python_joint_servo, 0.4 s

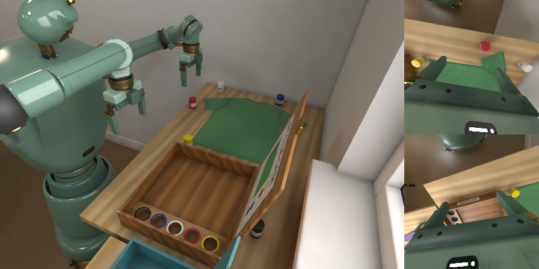R joints 133 11 -90 104 -98 108 -122, 411 17 214, 0 0 -100, 0 100 0, 110. L joints 76 86 -34 120 162 -148 96, 398 420 184, 0 0 -100, 0 100 0, 110. Torso joints 179. Base. Camera 909 -434 672, -37 69 -63, 88 48 1
right.servo_j([2.325, 0.189, -1.570, 1.814, -1.703, 1.878, -2.122])
right.gripper.move(0.110)
left.servo_j([1.322, 1.494, -0.599, 2.099, 2.819, -2.584, 1.677])
left.gripper.move(0.110)
torso.move(0.179)
base.move(0.000, 0.000, 0.000)

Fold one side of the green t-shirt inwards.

right.servo_j([2.324, 0.186, -1.571, 1.810, -1.703, 1.878, -2.122])
left.servo_j([1.319, 1.495, -0.599, 2.097, 2.816, -2.581, 1.672])
base.move(0.039, 0.027, 0.017)
